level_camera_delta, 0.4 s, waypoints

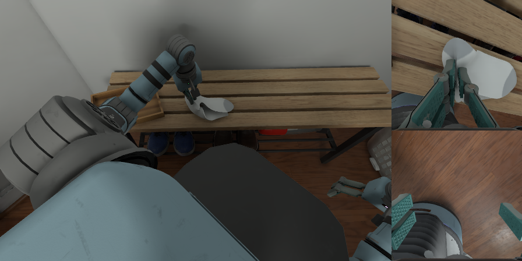R 445 589 90, 0 100 0, 72 0 -69, 120. L -19 560 470, 10 98 15, 92 -15 36, 4. Camera 1079, -1 86 50, 100 1 0

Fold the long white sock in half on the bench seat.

R500500500500500500500 L483495501490503500496
